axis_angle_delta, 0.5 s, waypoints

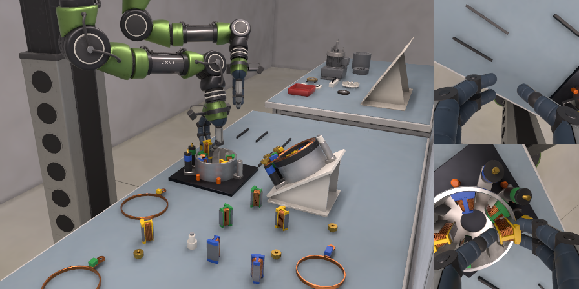R 324 12 891, -22 20 -95, -67 67 30, 22, tips 0 -19 145, 12 20 146, -12 20 146. L 362 259 951, 0 0 -100, 22 -98 0, 26, tips 0 22 146, 12 -21 147, -12 -21 147. Base. Camera 623 -1099 1365, -22 90 -38, 97 24 0

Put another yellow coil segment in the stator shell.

right position: 0.0 0.0 -1.3; rotation: -0.28 -0.63 -0.73 0.2; gripper: 0.7; thumb: 0.0 1.9 -0.7; index: 0.0 -1.5 -0.6; middle: 0.0 -1.5 -0.5
left position: 0.0 0.0 0.0; gripper: 2.6; thumb: 0.0 0.0 0.0; index: 0.0 0.0 0.0; middle: 0.0 0.0 0.1
base: 0.0 0.0 0.0
